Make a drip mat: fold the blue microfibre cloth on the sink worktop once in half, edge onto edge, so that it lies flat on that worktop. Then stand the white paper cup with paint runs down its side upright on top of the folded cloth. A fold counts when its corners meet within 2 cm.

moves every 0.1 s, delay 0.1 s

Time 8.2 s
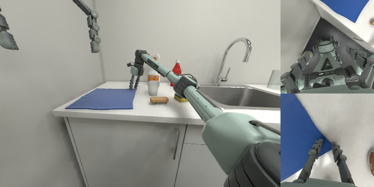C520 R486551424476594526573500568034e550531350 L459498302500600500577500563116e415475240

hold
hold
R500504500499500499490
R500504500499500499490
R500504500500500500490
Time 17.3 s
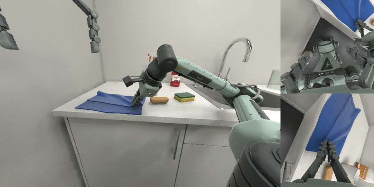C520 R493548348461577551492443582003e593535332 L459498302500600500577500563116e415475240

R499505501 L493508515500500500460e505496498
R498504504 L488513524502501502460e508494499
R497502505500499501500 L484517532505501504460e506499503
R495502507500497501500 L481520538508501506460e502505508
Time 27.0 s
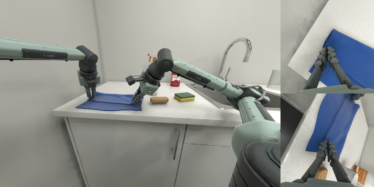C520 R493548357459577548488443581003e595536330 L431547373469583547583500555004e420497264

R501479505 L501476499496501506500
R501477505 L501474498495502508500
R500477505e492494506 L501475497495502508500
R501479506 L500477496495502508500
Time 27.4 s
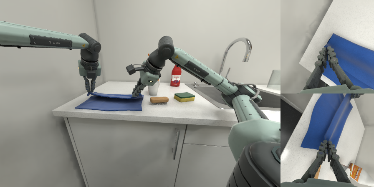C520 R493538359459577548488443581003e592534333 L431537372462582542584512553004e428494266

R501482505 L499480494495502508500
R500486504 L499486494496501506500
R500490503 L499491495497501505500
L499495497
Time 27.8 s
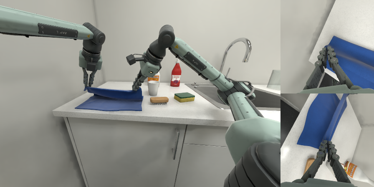C520 R493532361459577548488443581003e589533335 L431530369455581538584523549004e433492266

hold
R500500500
hold
R500500499
R500503497 L500503497499500501500
R500506494 L499506494499500502500
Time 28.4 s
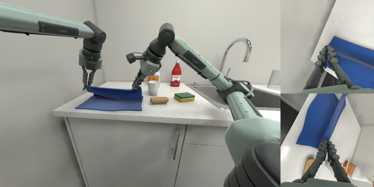C520 R493532361459577549488443581003e589533335 L431530369454581537584524549004e433492266

R499509491 L499509491498500503500
R499511489 L499511489498500504500
R499514488 L499513488497500504500
R499515487 L499515487497500504500
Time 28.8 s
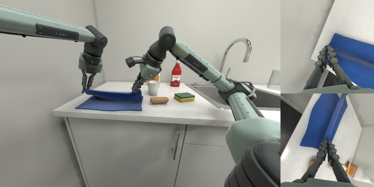C520 R493536357459577549489442581003e591534334 L431534365450579535582530548004e430490264

R499516486 L499518487497500505500
R499516486 L498518487496500506500
R499515489 L499517489497499504500
R500514492 L500516492498499503500
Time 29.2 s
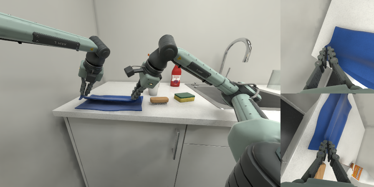C520 R492543351459577549489442581003e593535332 L430542359444577532580539546004e428490263

R500512494 L500514495
R500509496 L500511497
R500506497 L500508498
R500505498 L500506498
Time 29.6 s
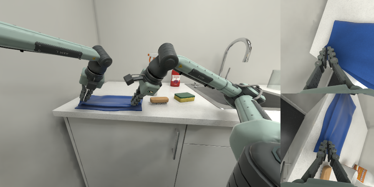C520 R492548348459577549489443581003e594535331 L430547357443576531579541547004e427490263

L500504499
hold
hold
R501500500
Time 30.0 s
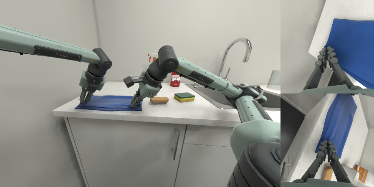C520 R492549348459577549489443581003e595535331 L430548357443576530579540547004e427491263

R501499500500500500527 L500500500499500500524
R500496500 L500497500
R500492500 L500495500
R500494500
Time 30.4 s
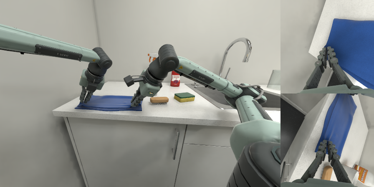C520 R492548348459577548489443581008e594535331 L430548357443576530579541546004e427491263

hold
hold
hold
hold
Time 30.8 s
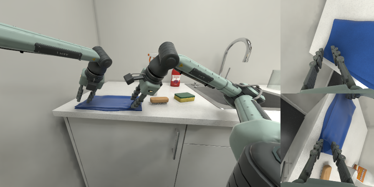C520 R492547348459577549489443581030e594535331 L430547357443576530579541546028e427490263

hold
R502492498500500500540 L502492500
R504483496500500500540 L503483498
R508473495500501501540 L505472495500501498500
R511467497499504502540 L506464492499503496500
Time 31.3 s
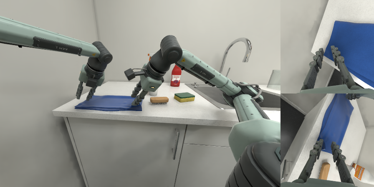C520 R494540347458577549489443581038e593534332 L431540356444577530579540546028e428488261

R512470503497512505540 L506461487497505492500
R511477509496519509540 L505462482496507487500e486485481
R511483515495522511536 L505465477495508485500
R512487519495523511500 L505467473495508485500
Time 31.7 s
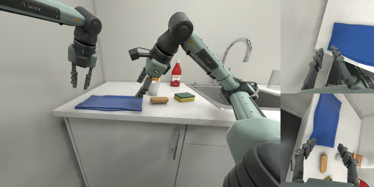C520 R499529350462575554517448584092e590532334 L434523348461587531589528535028e422481253

R511491522495524511500e501496499 L504469471495508485500
R511494522495523511500e502497498 L503470471494508485500
R512494522495523512500 L504471473494507486500
R512496523495523511500 L504474476495506488500
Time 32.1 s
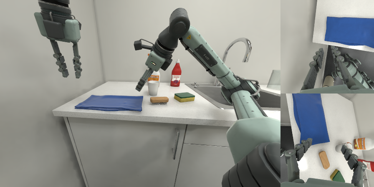C520 R505525360469574560554461575100e591531333 L436509336484595527597509523028e414479245

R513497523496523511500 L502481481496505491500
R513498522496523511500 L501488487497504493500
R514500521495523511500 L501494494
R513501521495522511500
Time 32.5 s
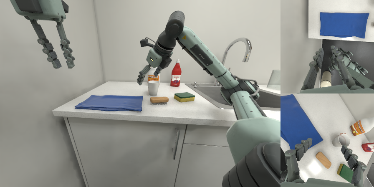C520 R510524369478574564579476556100e591531334 L437503330496597524599500517028e411479243

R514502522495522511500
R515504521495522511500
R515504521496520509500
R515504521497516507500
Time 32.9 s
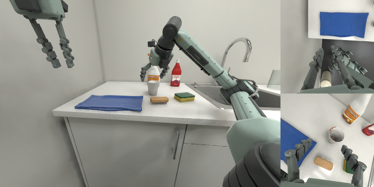C520 R517525379487576563597496524100e591532334 L437503329496597524599500517028e411479243

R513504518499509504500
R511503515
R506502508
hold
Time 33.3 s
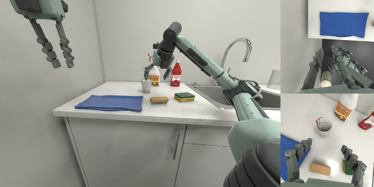C520 R521527385490577563599500516100e592533332 L437503329496597524599500517028e411479243

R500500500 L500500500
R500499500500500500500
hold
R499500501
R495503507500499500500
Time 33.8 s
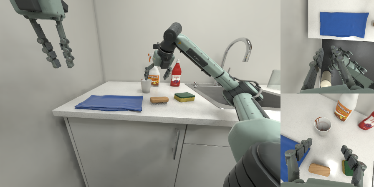C520 R521527386490577563599500516100e593533332 L437503329496597524599500517028e412479243

R491506514501497500500
R485510522502496500500
R481513529502495501500
R481518532502495501500
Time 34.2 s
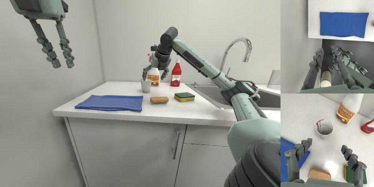C520 R516530393487576564598500521100e590534334 L437503329496597524599500517028e412479243

R484523532502495501500
R488527530
R492528526501499500500
R494523520e499502499
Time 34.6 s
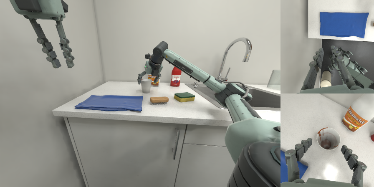C520 R510541407483575564597500526100e587537336 L437503329496597524599500517028e412479243

R496516514
R498507507
R499503502
R500500500
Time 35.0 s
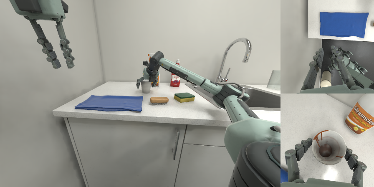C520 R508547412483575564597500526100e587537336 L437503329496597524599500517028e411479243

hold
R500500500500500500460
R500500500500500500460
R500500500500500500460
R500500500500500500460
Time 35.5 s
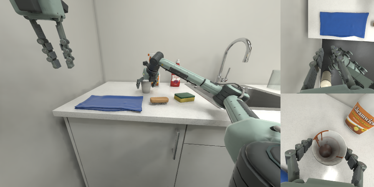C520 R508547412483574565597500526098e587537336 L437503329496597524599500517028e411479243

R500500500500500500465
hold
hold
hold
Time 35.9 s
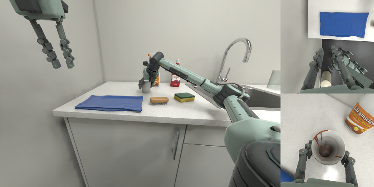C520 R508547412483574565596500526064e587537336 L437503329496597524599500517028e411479243

hold
hold
hold
hold
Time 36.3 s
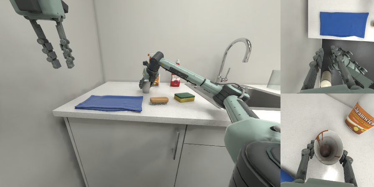C520 R508547412483574565597500526057e587537336 L437503329496597524599500517028e411479243

R500492500
R498483498500499500515
R492473492500498500500
R486469485500497500500
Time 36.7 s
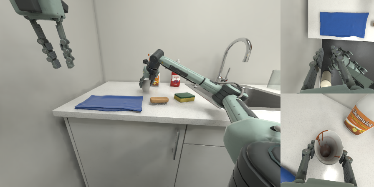C520 R508542411482574564596500527056e585536338 L437503329496597524599500517028e411479243

R476475476500496500500
R467486467500494500500
R463495463500493500488 L500500500
R463498463500493500500
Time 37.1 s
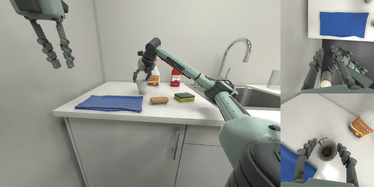C520 R496533399477574563594500535073e577534342 L437503329496597523599500517028e411479243

R463499463500492500500e481495508
R462499462500492500500e480494508
R463500462499493500500
R463503463499493500500
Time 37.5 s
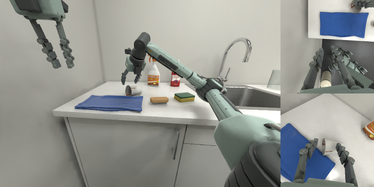C520 R481532385471574561590500544060e571532344 L437503329496597523599500517028e411479243

R466509467500494500500
R470515472500495500500
R478516481
R486513488
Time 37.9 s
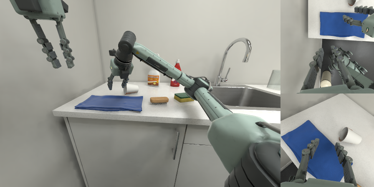C520 R465536369466574558586499552058e559533348 L437503329496597524599500517028e412479243

R494507494
hold
R500500500
hold
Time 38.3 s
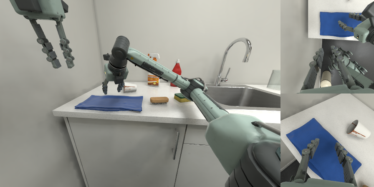C520 R463539366465574558586500552058e557533349 L437503329496597524599500517028e411479243

hold
hold
hold
hold
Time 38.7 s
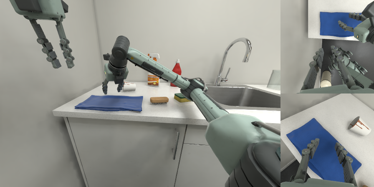C520 R463539367465574557585500552058e557533349 L437503329496597524599500517028e411479243

hold
hold
hold
hold
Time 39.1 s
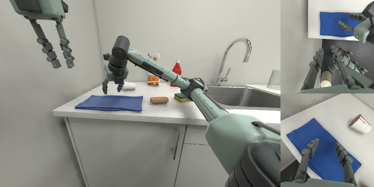C520 R463539367465574557585500552058e557533349 L437503329496597524599500517028e411479243

hold
hold
hold
hold
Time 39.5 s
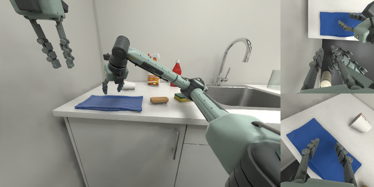C520 R463539367465574557585500552058e557533349 L437503329496597524599500517028e411479243

hold
hold
hold
hold
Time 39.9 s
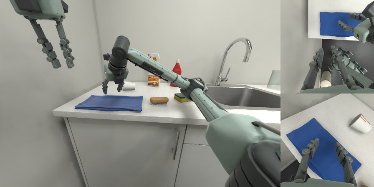C520 R463539367465574557585500552058e557533349 L437503329496597524599500517028e411479243

hold
hold
hold
R500498504499498497530
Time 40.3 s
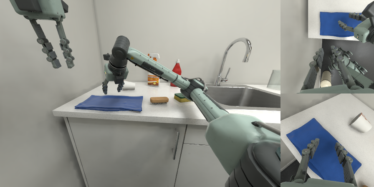C520 R463539367465574557585500552058e557533349 L437503329496597524599500517028e411479243

R501496509499495493500
R502493515499492489500
R503491520499490486500
R503489524498489482500e487480500
